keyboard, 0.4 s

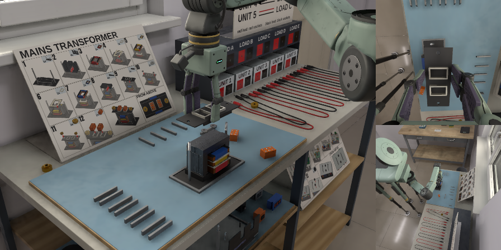R 33 346 781, 0 100 1, -71 0 71, 57. Base. Camera 512, 0 44 90, 100 0 0

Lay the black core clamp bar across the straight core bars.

> a1 f27 s16 q2 x9
